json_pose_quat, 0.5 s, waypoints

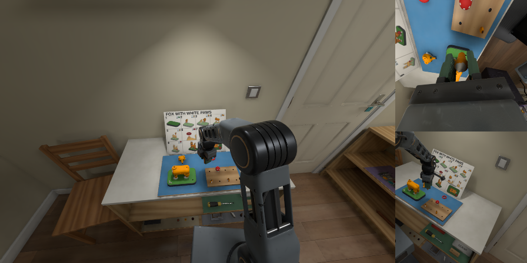R 476 151 169, 1 0 -100, -83 -55 -1, 26. Base. Camera 24 172 761, 75 4 -66, 6 -100 0
{"arm": {"position": [0.476, 0.151, 0.169], "rotation": [0.000, -0.881, 0.474, -0.005], "gripper": 0.026}, "base": [0.000, 0.000, 0.000]}

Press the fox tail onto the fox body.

{"arm": {"position": [0.452, 0.248, 0.170], "rotation": [0.002, -0.758, 0.652, -0.005], "gripper": 0.000}}
